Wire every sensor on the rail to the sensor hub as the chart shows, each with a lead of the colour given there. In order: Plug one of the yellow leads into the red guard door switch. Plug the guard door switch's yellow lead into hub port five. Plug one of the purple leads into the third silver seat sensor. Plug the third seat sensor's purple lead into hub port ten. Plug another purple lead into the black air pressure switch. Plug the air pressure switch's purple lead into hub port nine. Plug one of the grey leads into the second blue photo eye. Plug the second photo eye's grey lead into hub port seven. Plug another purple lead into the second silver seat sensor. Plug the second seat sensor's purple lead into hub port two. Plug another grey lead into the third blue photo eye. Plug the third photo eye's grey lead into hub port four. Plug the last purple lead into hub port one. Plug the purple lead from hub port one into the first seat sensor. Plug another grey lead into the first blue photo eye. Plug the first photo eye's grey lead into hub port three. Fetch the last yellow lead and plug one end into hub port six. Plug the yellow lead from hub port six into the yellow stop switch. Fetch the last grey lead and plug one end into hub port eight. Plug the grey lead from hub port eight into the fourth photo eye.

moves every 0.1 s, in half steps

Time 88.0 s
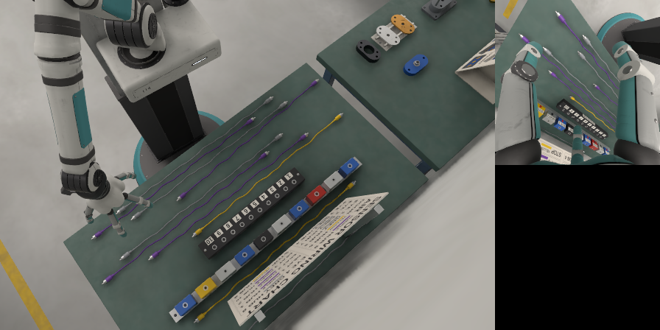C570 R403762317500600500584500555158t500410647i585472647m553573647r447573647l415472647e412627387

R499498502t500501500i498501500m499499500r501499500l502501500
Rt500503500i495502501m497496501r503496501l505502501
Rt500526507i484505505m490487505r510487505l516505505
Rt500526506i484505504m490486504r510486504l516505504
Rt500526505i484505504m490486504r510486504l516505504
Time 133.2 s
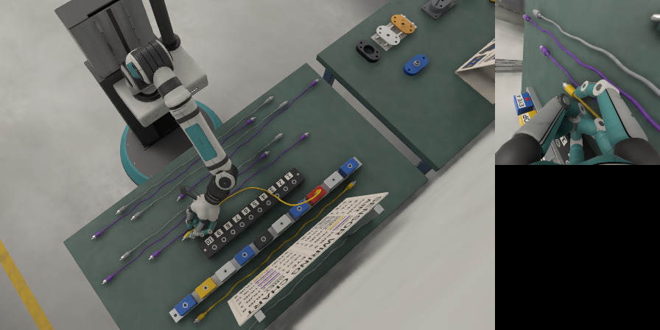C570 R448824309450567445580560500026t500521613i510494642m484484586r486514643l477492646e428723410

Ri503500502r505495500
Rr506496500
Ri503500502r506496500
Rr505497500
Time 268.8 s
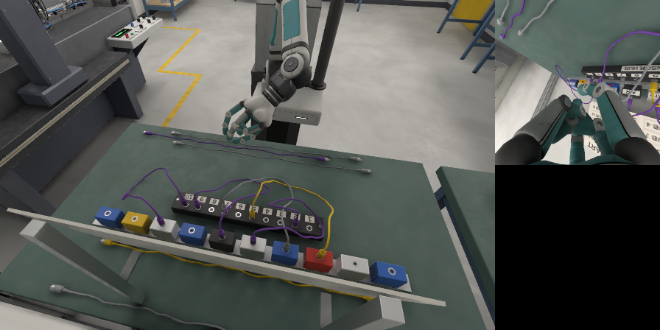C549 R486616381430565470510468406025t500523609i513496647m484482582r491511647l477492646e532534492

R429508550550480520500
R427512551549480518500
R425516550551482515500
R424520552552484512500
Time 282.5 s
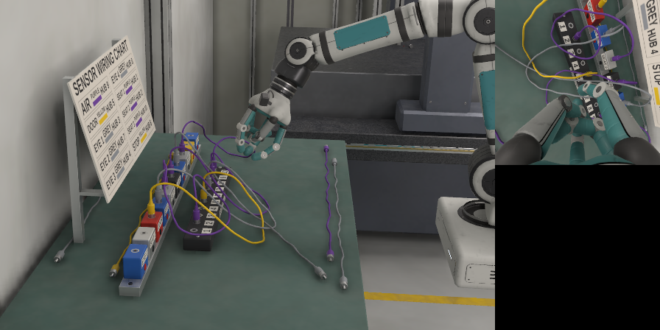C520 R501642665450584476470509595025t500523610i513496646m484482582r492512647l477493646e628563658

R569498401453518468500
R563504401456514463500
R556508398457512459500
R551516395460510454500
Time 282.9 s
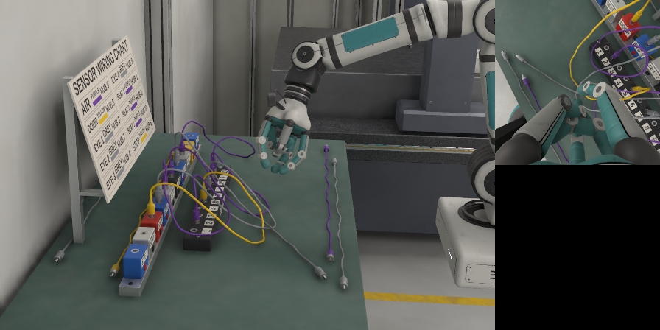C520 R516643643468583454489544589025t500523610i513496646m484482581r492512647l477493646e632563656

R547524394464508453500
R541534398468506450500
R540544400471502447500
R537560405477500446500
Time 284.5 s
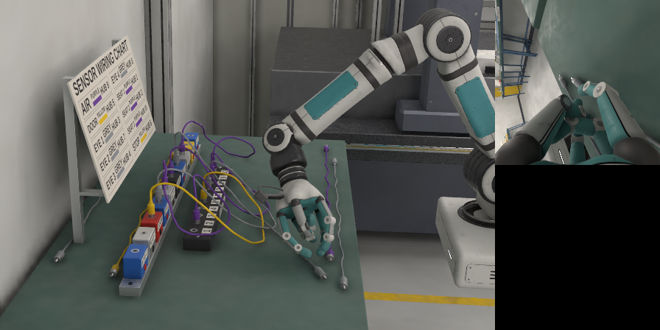C520 R536672597525567430536561570025t500523610i513496646m484482582r492512647l477493646e603572650

R511536479500502500500
R508532490
R503522497
R502512501
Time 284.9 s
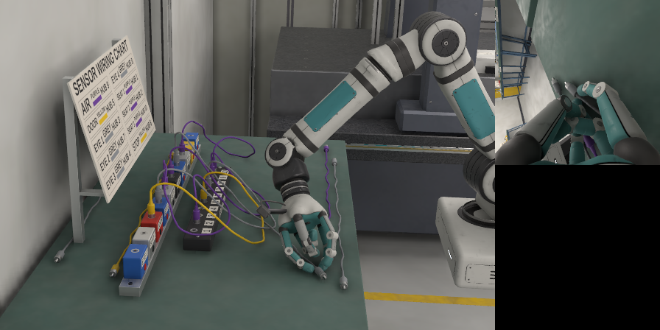C520 R537679594524567429537561570024t500523609i513496646m484482582r491511646l477493646e601573649

hold
Ri503501501r502503501
Ri505503502r503505501
Ri493506497r508496498
Ri487507491r511491491
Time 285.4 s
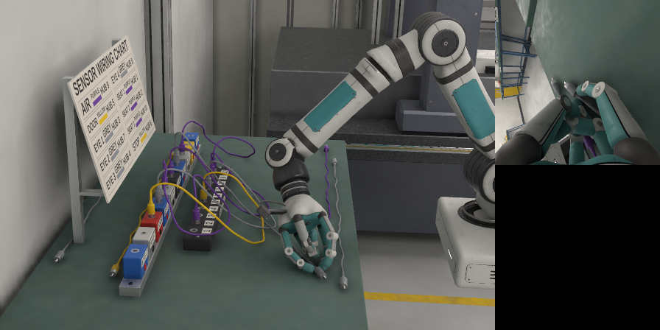C520 R537679594524567429537561570023t500523610i511495646m484482582r492509646l477493646e600573649

Ri489506492r509492492
Ri493505494r507496494
hold
Ri494505496r508496496
hold
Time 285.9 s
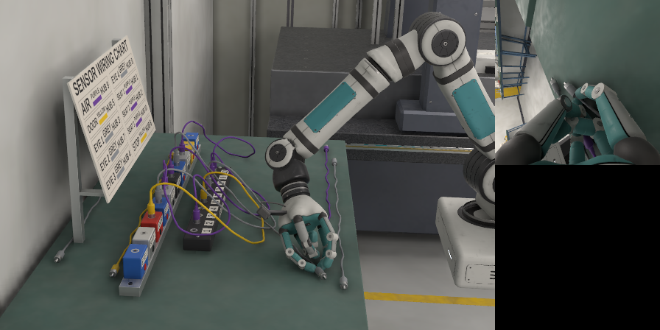C520 R537679594524567429537561570022t500523610i509497644m484482582r494507644l477493646e600573649

hold
hold
hold
R498472507503500503500
R493442512507498511500
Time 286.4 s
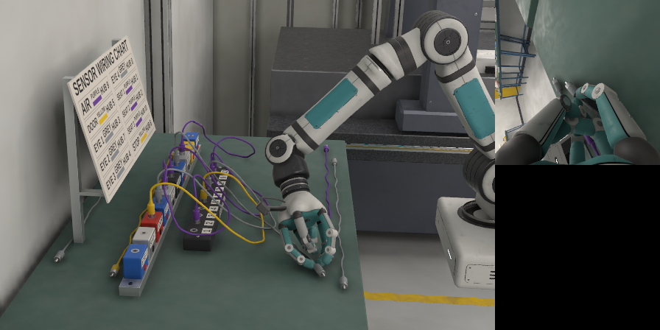C520 R536676595523568431536560571022t500523610i509497644m484482581r494508644l477493646e602572649

R485414524514494525500
R478400536523492538500
R471402550533492542500
R465414560538494540500
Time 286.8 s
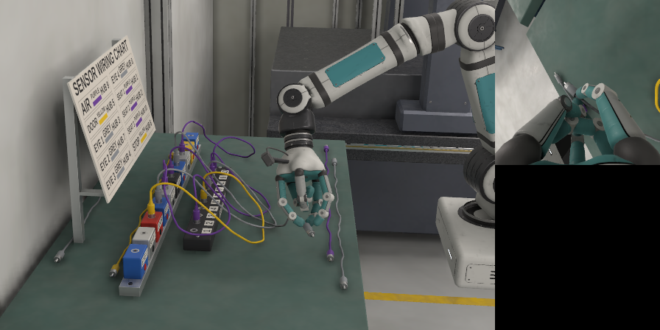C520 R530656604505584447516552584022t500523609i509497644m484482582r494508644l477493646e618566651

R458428566540496538500
R457440570544498537500
R458448572545498534500
R457450570545500534500
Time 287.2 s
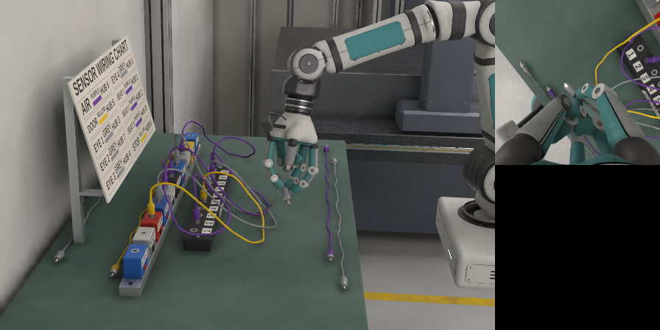C520 R520643620481595476504525597022t500523610i509497644m484482581r494508644l477493646e629563652

R451452571547500534500
R448456574547500534500
R438462575549500532500
R428472577549498532500
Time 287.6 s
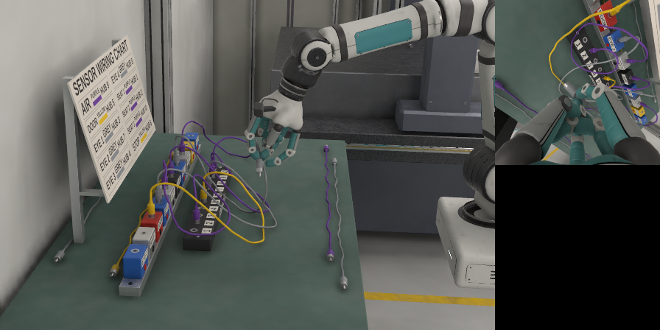C520 R506634637458591509501491600022t500523609i509497644m484482582r494508644l477493646e632563652

R413486574548498528500
R408502569546498522500
R421542556542494513500
R442578541538490503500
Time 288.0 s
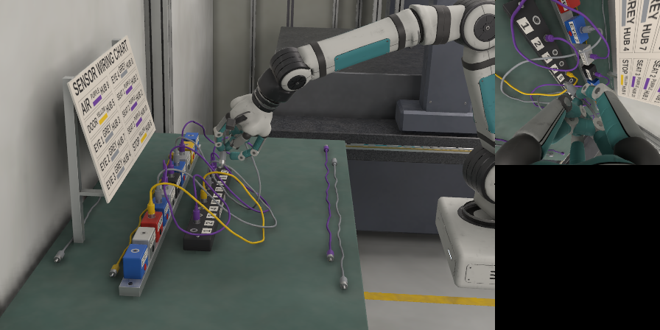C520 R488638651447578534500460592022t500523610i509498644m484482582r494508644l477493646e620565650

R469604524534488494500
R488612509526486490500
R478592503515490492500
R460560503
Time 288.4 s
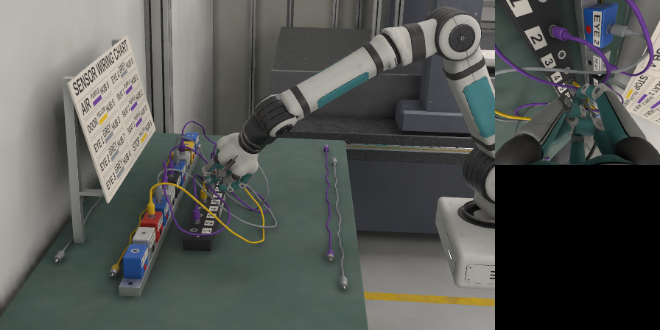C520 R482659653448575542491446584022t500523609i509498644m484482582r495508644l477493646e607570647

R458530504502500500500
R468510506
R484500504
R497498503
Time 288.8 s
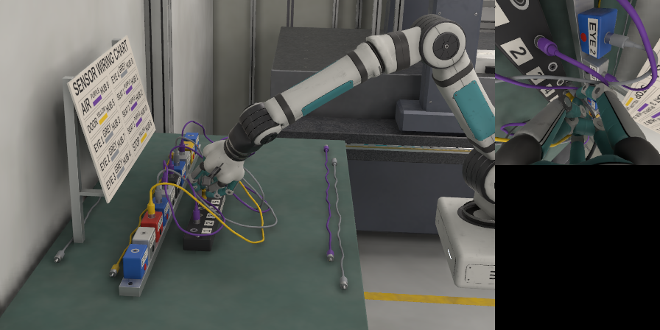C520 R475661653448574542491446584022t500523610i509498644m484482582r495508644l477493646e600574646

hold
hold
R504502501499500494500
R508504498499500488500
R506504499
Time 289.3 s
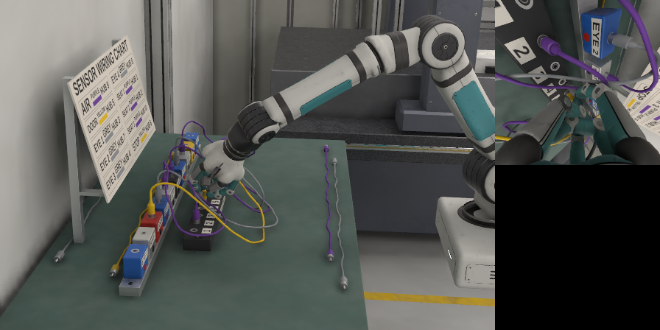C520 R476662653451576542489446584022t500523610i509498644m484482582r495508644l477493646e599574646

hold
R502502501
R502504501
R504508501
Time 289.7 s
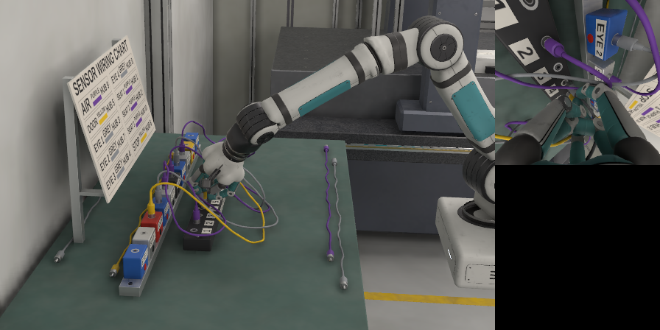C520 R476663653452577542488447584022t500523610i509498644m484482582r495508644l477493646e598575645

R504508501
R506512501
R506516499
R506518499500500498500
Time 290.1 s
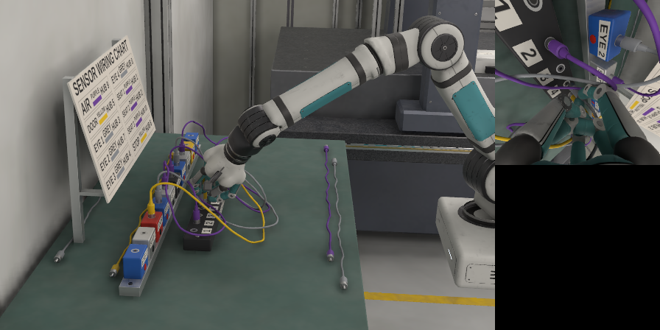C520 R477664653452577542488446584023t500523610i511501644m484482581r496510645l477493646e598575645

R504520501r505492495
R504522501i490499495
R504526501r504490494
R504530501i490499496r504490495
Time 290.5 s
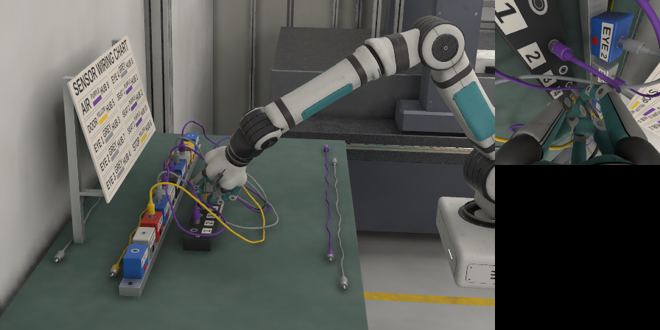C520 R477665652451576542488446583024t500523609i513503644m484482582r498513645l477493646e598575645

R505532503
hold
hold
hold
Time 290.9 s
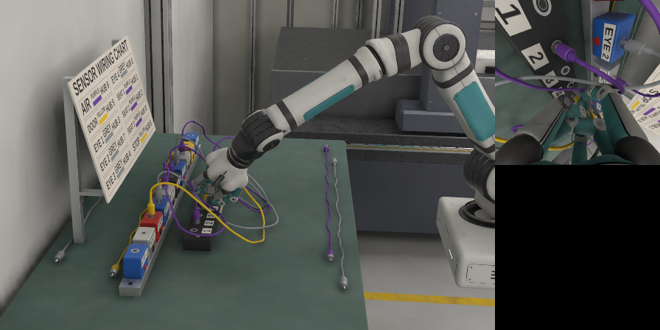C520 R478665652451576543489446583025t500523610i514506644m484482581r499515645l477493646e598575645

R499526506
R494514510
R491506513
R492506510
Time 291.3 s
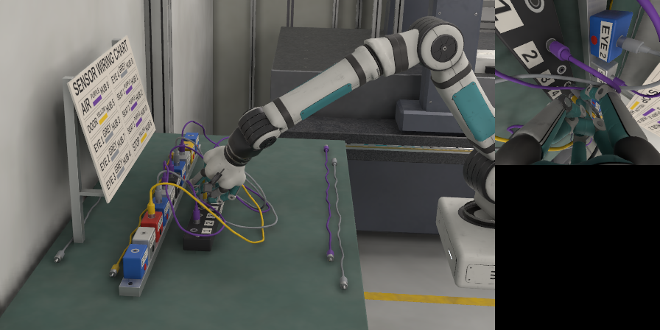C520 R477665652451576543488446583024t500523609i513503644m484482582r498513645l477493646e598575645

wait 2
R503510503i491500496
hold
R503506503
R503504503
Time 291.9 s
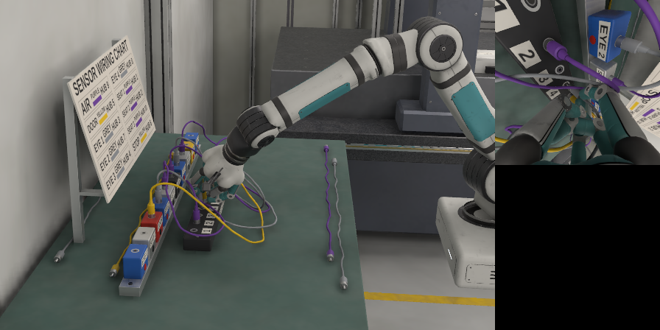C520 R476664653452577542488446583023t500523610i512502644m484482581r497511645l477493646e598575645

R503504503
hold
hold
R502498501
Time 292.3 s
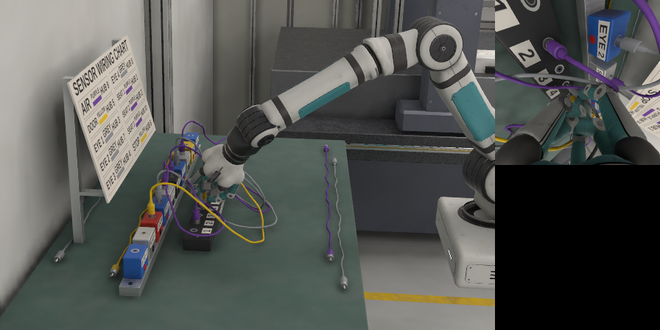C520 R476664653452577542488446584023t500523609i511501644m484482582r496511645l477493646e598575645

R500490502500500500500
R500488502
R502486501r506495496
R502484501i493504496
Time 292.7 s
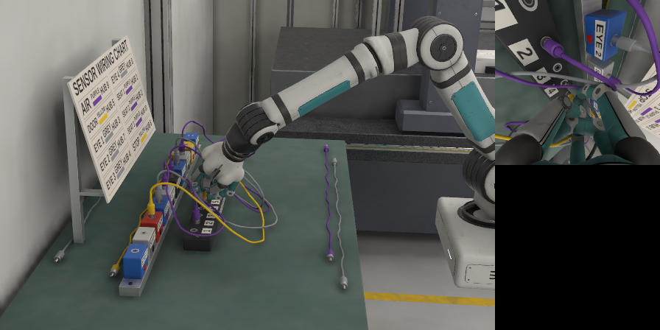C520 R476662653452577542488446583021t500523610i510499645m484482581r495508645l477493646e598575645

R502486501
R502490501
hold
R500498502
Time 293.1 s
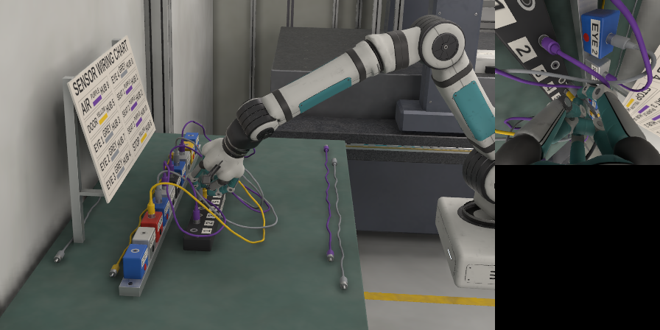C520 R476660653452577542488446584021t500523609i510499645m484482582r495508645l477493646e599574645

R497500503
R493500504
R492498502
R494498501
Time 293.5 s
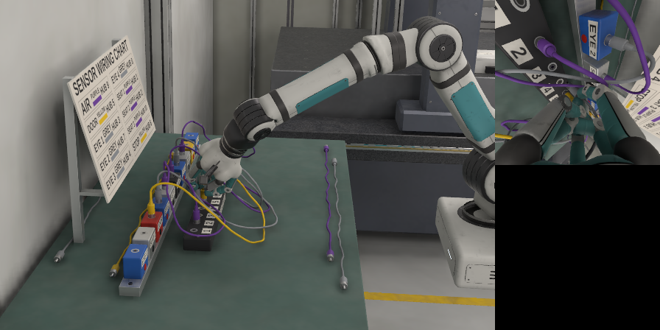C520 R474661653452577542488446584022t500523610i510499645m484482582r495508645l477493646e598575645

hold
hold
hold
hold
R506500501501500504500
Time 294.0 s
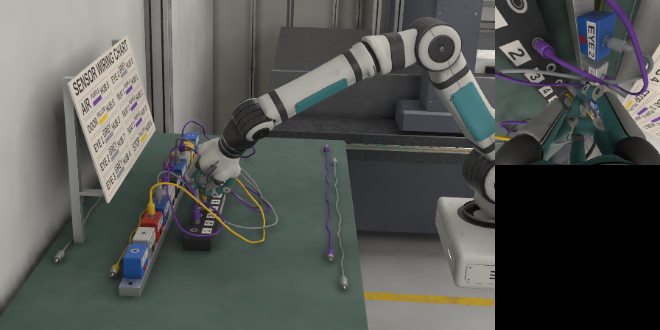C520 R474661653452577542488446584021t500523609i510499645m484482582r495508645l477493646e597575645

R512502497
R514504497503500503500
R512504497503500505500
R508506498
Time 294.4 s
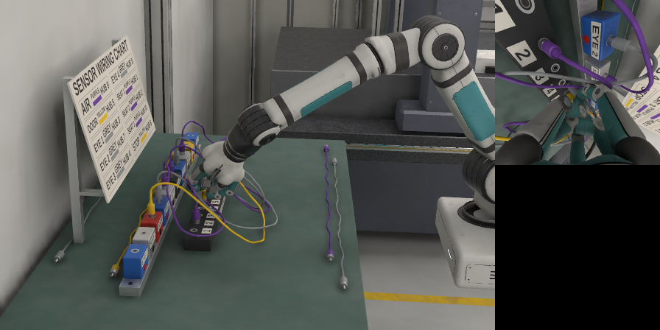C520 R476662652449574544490444583022t500523610i510499645m484482582r495508645l477493646e599574645

R504508501
R502506501
R505502503
R515498513
